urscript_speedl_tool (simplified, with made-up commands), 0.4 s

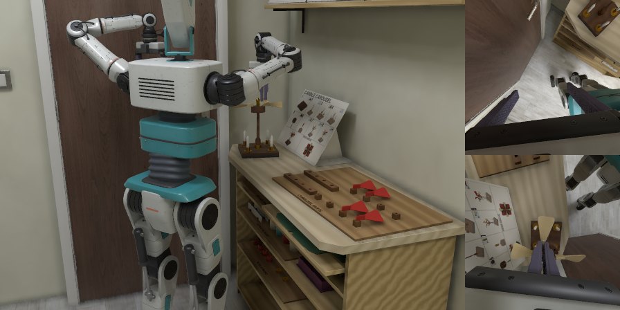R 136 377 2124, 0 100 1, -100 0 1, 5. L -360 291 2129, 0 100 0, 83 0 -56, 128. Base. Camera 1492, 0 29 96, 100 1 0

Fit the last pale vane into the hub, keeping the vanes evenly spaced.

right: speedl(in_tool([-0.008, 0.041, 0.009, 0.00, -0.01, -0.01]), a=5)
right: rq_move(254)
left: speedl(in_tool([0.000, 0.000, 0.000, 0.00, 0.00, 0.00]), a=5)
left: rq_move(0)
set_base([0.000, 0.000, 0.000])
